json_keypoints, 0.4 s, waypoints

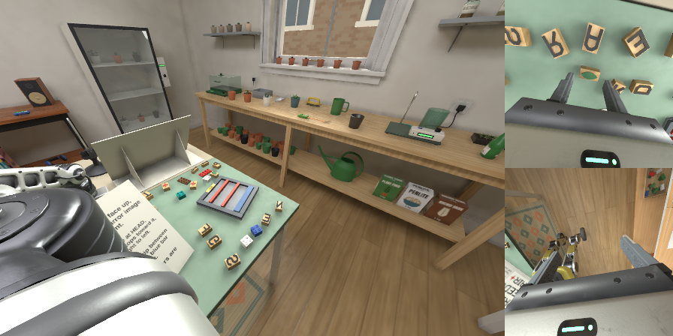R 312 -345 1241, 0 0 -100, 0 -100 0, 110. L 57 679 879, 0 0 -100, 100 -8 0, 54. Base. Head 40 36. Camera 107 56 1375, 62 52 -59, 64 -77 0
{"right": {"points": [311.9, -345.2, 1360.9, 312.0, -280.3, 1240.8, 311.8, -410.3, 1240.9]}, "left": {"points": [56.3, 679.6, 998.7, 93.6, 676.1, 878.8, 19.7, 682.3, 878.6]}, "base": [0.0, 0.0, 0.000], "head": [0.698, 0.629]}

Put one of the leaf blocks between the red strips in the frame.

{"right": {"points": [311.9, -345.3, 1360.8, 312.0, -280.3, 1240.8, 311.8, -410.3, 1240.8]}, "left": {"points": [56.5, 679.1, 992.5, 93.7, 675.6, 872.6, 19.8, 682.2, 872.4]}, "base": [0.1, 0.0, 0.000]}
